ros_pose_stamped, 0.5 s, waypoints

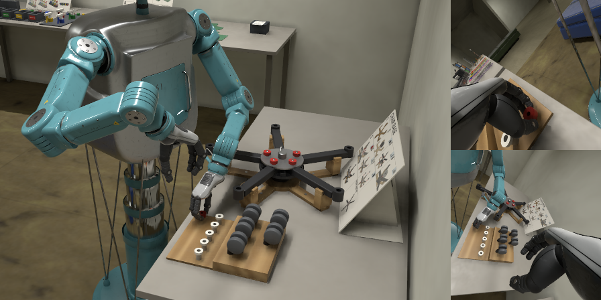R 473 -345 369, 0 0 -100, 26 97 0, 46, tips 15 16 125, 23 77 125, 6 77 126. L 302 -47 26, 0 0 -100, -4 100 0, 19, tips 15 -29 124, 24 -65 125, 6 -62 125. Base. Camera 1126 -1109 941, -51 73 -46, 81 58 2
right_pose: {position: {x: 0.4727, y: -0.3447, z: 0.3694}, orientation: {x: -0.132, y: -0.991, z: 0.001, w: 0.001}}
right_gripper: {position: 0.0461}
right_thumb: {thumb_x: 0.0153, thumb_y: 0.0161, thumb_z: 0.1246}
right_index: {index_x: 0.0233, index_y: 0.0772, index_z: 0.1255}
right_middle: {middle_x: 0.0060, middle_y: 0.0773, middle_z: 0.1258}
left_pose: {position: {x: 0.3019, y: -0.0466, z: 0.0260}, orientation: {x: -0.018, y: 1.000, z: -0.002, w: 0.002}}
left_gripper: {position: 0.0195}
left_thumb: {thumb_x: 0.0154, thumb_y: -0.0291, thumb_z: 0.1241}
left_index: {index_x: 0.0243, index_y: -0.0646, index_z: 0.1250}
left_middle: {middle_x: 0.0064, middle_y: -0.0624, middle_z: 0.1253}
base: {forward: 0.0000, left: 0.0000, turn_left: 0.000}

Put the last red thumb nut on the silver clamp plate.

right_pose: {position: {x: 0.4727, y: -0.3446, z: 0.3696}, orientation: {x: -0.132, y: -0.991, z: 0.001, w: 0.001}}
right_thumb: {thumb_x: 0.0154, thumb_y: 0.0162, thumb_z: 0.1246}
right_index: {index_x: 0.0232, index_y: 0.0773, index_z: 0.1254}
left_pose: {position: {x: 0.3193, y: 0.1257, z: 0.1021}, orientation: {x: -0.050, y: 0.999, z: -0.005, w: 0.003}}
left_gripper: {position: 0.0050}
left_thumb: {thumb_x: 0.0165, thumb_y: -0.0388, thumb_z: 0.1217}
left_index: {index_x: 0.0235, index_y: -0.0594, index_z: 0.1234}
left_middle: {middle_x: 0.0062, middle_y: -0.0571, middle_z: 0.1234}
base: {forward: -0.0001, left: 0.0000, turn_left: 0.000}
